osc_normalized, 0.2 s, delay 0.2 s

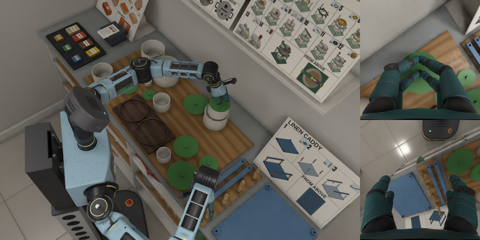R 420 -249 275, 0 0 -100, 0 100 0, 112, tips 19 -66 131, 19 66 131, -19 66 131, -19 -66 131. L 682 237 208, 40 -8 -91, -18 -98 0, 0, tips 19 3 130, 19 -7 130, -19 -9 131, -19 8 130. Base. Camera 189 -650 1492, 17 53 -83, 97 -25 4

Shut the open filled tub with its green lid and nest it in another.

[0.000, 0.000, 0.000, 0.000, 0.000, 0.000, -1.00, 0.000, 0.000, 0.000, 0.000, 0.000, 0.000, 0.000, 0.000, 0.000, 0.000, 0.000, 0.000, 0.000, 0.000, 0.000, 0.000, 0.000, 0.000, 1.00, 0.000, 0.000, 0.000, 0.000, 0.000, 0.000, 0.000, 0.000, 0.000, 0.000, 0.000, 0.000, 0.000, 0.000, 0.000]
